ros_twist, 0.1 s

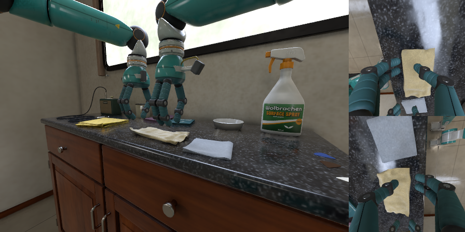R 450 242 887, 1 1 -100, -100 3 -1, 34, tips 0 -26 145, 12 25 146, -12 25 146. L 471 391 885, -5 -1 -100, 98 -17 -5, 27, tips 0 23 145, 12 -21 146, -12 -22 146. Head 33 8. Camera 169 50 940, 83 54 -14, 55 -84 0

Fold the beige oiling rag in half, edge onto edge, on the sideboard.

right_twist: {linear: {x: -0.004, y: 0.043, z: -0.065}, angular: {x: -0.09, y: -0.03, z: 0.00}}
right_gripper: {position: 0.034}
right_thumb: {thumb_x: 0.000, thumb_y: 0.000, thumb_z: 0.000}
right_index: {index_x: 0.000, index_y: 0.000, index_z: 0.000}
right_middle: {middle_x: 0.000, middle_y: 0.000, middle_z: 0.000}
left_twist: {linear: {x: -0.039, y: 0.015, z: -0.055}, angular: {x: 0.08, y: -0.18, z: 0.43}}
left_gripper: {position: 0.028}
left_thumb: {thumb_x: 0.000, thumb_y: 0.000, thumb_z: 0.000}
left_index: {index_x: 0.000, index_y: 0.000, index_z: 0.000}
left_middle: {middle_x: 0.000, middle_y: 0.000, middle_z: 0.000}
head: {pan: 0.00, tilt: 0.00}
